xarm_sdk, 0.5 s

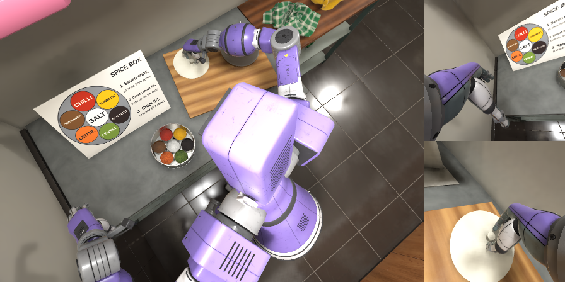R 581 -410 37, 0 0 -100, 100 1 0, 20, tips 15 22 125, 15 71 125, 6 44 74, -10 41 65. L 391 317 325, 0 0 -100, -100 0 0, 96, tips 15 12 123, 21 -106 124, 4 -106 125, -13 -107 122. Base. Camera 180 131 1060, 9 -24 -97, -84 -54 5
right.set_servo_cartesian([581.5, -410.0, 36.8, 180.0, -0.2, 90.3])
right.set_gripper_position(178)
right.move_thumb(15.1, 22.2, 124.5)
right.move_index(15.0, 71.2, 125.4)
right.move_middle(6.2, 43.5, 73.8)
right.move_ring(-10.1, 40.6, 65.5)
left.set_servo_cartesian([391.0, 317.0, 325.1, -180.0, 0.0, -90.0])
left.set_gripper_position(850)
left.move_thumb(15.0, 12.0, 123.1)
left.move_index(21.1, -105.7, 124.2)
left.move_middle(4.0, -106.2, 125.3)
left.move_ring(-12.6, -106.9, 121.5)
base.move(0.0, 0.0, 0.0)

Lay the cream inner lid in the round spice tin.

right.set_servo_cartesian([581.8, -410.3, 28.8, 179.9, -0.2, 90.3])
right.move_index(14.8, 71.2, 125.4)
right.move_middle(6.1, 43.6, 74.0)
right.move_ring(-10.2, 40.5, 65.6)
